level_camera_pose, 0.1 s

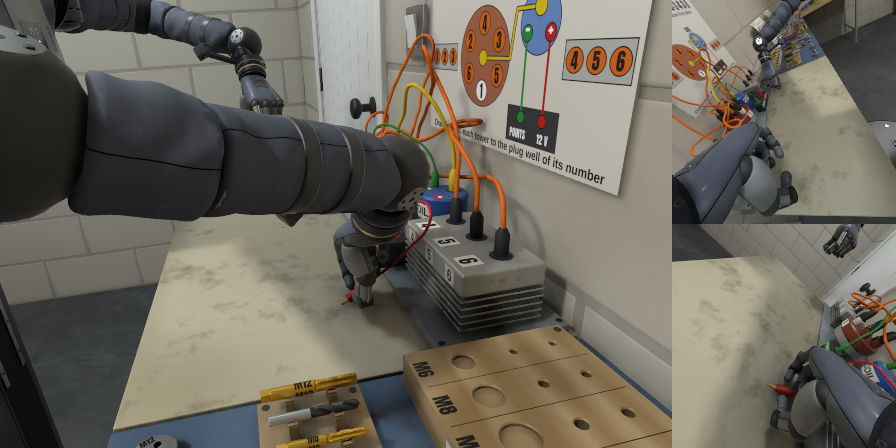R 7 314 520, 1 100 1, -25 0 97, 11, tips 17 29 106, 17 66 108, 6 43 74, -10 40 66, -21 39 59. L -184 179 945, -15 98 -10, -53 0 85, 11, tips 17 -29 106, 18 -65 107, 7 -44 74, -10 -40 66, -22 -39 59. Base. Camera 321, -2 37 93, 100 6 0
R502578380501600501475500597011t500500500i500500500m500500500r500500500l500500500 L454545486485598490447500585011t500500500i500500500m500500500r500500500l500500500 B500500500

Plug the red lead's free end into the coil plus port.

R502579380501600500475500597011t500500501i500501500 Lm500500499
